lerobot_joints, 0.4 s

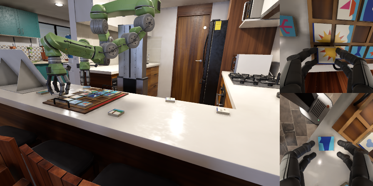R joints -13 -47 63 102 112 158 84, 322 -144 1006, 0 1 -100, 76 65 1, 59, tips 19 -38 147, 18 38 147, -18 38 146, -18 -38 146. L joints -26 45 9 48 128 130 69, 611 -39 1012, 3 9 -100, -2 100 9, 46, tips 18 31 146, 18 -31 146, -18 -31 146, -18 31 146. Torso joints 834. Base. Camera 1120 675 1225, -87 -42 -26, -44 90 2
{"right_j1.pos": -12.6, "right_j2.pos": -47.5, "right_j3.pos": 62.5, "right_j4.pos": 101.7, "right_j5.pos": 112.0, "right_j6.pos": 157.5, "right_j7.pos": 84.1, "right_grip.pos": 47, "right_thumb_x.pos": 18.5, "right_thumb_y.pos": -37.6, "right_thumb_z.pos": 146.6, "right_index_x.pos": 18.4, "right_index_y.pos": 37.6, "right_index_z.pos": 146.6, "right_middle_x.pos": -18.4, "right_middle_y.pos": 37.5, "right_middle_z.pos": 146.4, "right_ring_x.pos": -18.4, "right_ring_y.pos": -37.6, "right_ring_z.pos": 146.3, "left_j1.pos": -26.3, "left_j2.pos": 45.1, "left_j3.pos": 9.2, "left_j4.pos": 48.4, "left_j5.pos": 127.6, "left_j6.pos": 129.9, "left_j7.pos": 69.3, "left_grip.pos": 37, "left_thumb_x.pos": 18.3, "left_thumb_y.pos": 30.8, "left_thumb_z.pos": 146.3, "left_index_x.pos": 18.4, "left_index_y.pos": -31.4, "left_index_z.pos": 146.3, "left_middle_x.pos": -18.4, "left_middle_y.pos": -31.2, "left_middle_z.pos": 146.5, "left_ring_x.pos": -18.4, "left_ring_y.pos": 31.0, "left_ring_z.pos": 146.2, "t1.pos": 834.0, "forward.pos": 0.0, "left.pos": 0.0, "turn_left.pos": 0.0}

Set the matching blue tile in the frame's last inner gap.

{"right_j1.pos": -12.6, "right_j2.pos": -47.5, "right_j3.pos": 62.5, "right_j4.pos": 101.7, "right_j5.pos": 112.0, "right_j6.pos": 157.5, "right_j7.pos": 84.1, "right_grip.pos": 47, "right_thumb_x.pos": 18.5, "right_thumb_y.pos": -37.8, "right_thumb_z.pos": 146.6, "right_index_x.pos": 18.4, "right_index_y.pos": 37.9, "right_index_z.pos": 146.6, "right_middle_x.pos": -18.4, "right_middle_y.pos": 37.8, "right_middle_z.pos": 146.4, "right_ring_x.pos": -18.4, "right_ring_y.pos": -37.8, "right_ring_z.pos": 146.4, "left_j1.pos": -27.6, "left_j2.pos": 49.0, "left_j3.pos": 6.1, "left_j4.pos": 45.1, "left_j5.pos": 129.2, "left_j6.pos": 125.1, "left_j7.pos": 72.7, "left_grip.pos": 25, "left_thumb_x.pos": 18.3, "left_thumb_y.pos": 15.5, "left_thumb_z.pos": 142.3, "left_index_x.pos": 18.4, "left_index_y.pos": -9.0, "left_index_z.pos": 140.1, "left_middle_x.pos": -18.4, "left_middle_y.pos": -8.8, "left_middle_z.pos": 140.3, "left_ring_x.pos": -18.4, "left_ring_y.pos": 8.4, "left_ring_z.pos": 139.6, "t1.pos": 834.0, "forward.pos": 0.1, "left.pos": -0.2, "turn_left.pos": 0.0}
